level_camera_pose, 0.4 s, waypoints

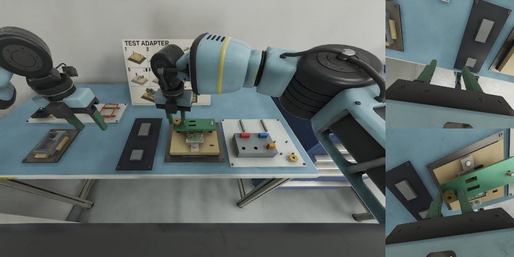R -59 350 331, 0 100 -1, 99 0 -14, 37. L -314 301 263, 0 100 0, 100 0 1, 62. Base. Head 0 50. Camera 1303, 0 77 64, 100 0 0
R485588333500600499599500486037 L421575316500600500600500501062 B500500500 E500500

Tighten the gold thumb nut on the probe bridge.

R485587333501600500573500569037 E500499
